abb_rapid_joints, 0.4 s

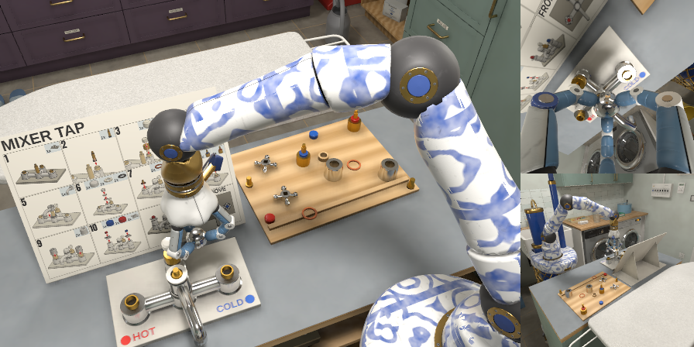R joints -20 37 43 88 -27 65 -125, 391 379 145, 0 0 -100, -97 -23 0, 29, tips 0 -24 132, 20 10 132, -19 11 131. Torso joints 531. Base. Camera -121 432 853, 64 -22 -73, -35 -94 -3
MoveAbsJ [-20.0,37.3,42.9,88.2,-27.1,65.4,-124.9], vmax, fine, tool0;
g_MoveTo 29.4;
Set_thumb [0.0,-23.7,131.7];
Set_index [19.9,10.3,131.7];
Set_middle [-19.0,10.9,131.5];
Set_torso [531.3];
Set_base [0.0,0.0,0.0];

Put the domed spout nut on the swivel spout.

MoveAbsJ [-25.7,43.0,45.0,84.1,-31.5,65.9,-133.2], vmax, fine, tool0;
g_MoveTo 14.8;
Set_thumb [0.0,-11.8,124.8];
Set_index [2.8,1.2,120.3];
Set_middle [-3.8,0.2,120.4];
